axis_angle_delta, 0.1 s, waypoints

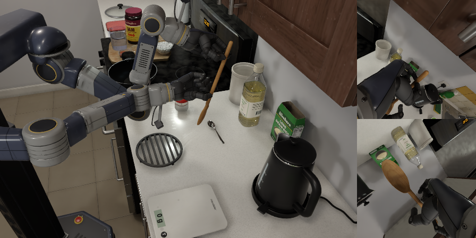R 582 381 310, 97 14 19, -11 98 -19, 27, tips 16 18 106, 16 76 107, 6 44 73, -10 41 62, -22 39 58. L 599 401 416, 88 -21 -43, -12 -97 23, 1, tips 17 -34 106, 18 -56 109, 7 -45 62, -10 -42 56, -22 -42 51. Camera 845 -332 834, -37 67 -64, 87 49 0

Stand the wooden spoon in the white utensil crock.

right position: -0.7 -0.1 -0.1; rotation: 0.39 0.89 0.21 0.3; gripper: 2.7; thumb: 0.0 -0.1 0.0; index: 0.0 0.0 0.0; middle: 0.0 0.0 0.1; ring: 0.0 0.0 0.2; little: 0.1 0.0 0.1
left position: 0.0 0.0 0.0; rotation: -0.71 0.70 -0.04 0.3; gripper: 0.0; thumb: 0.1 -1.3 -0.7; index: 0.2 1.4 -0.9; middle: 0.0 0.0 0.0; ring: 0.0 0.0 0.0; little: 0.1 0.1 0.1
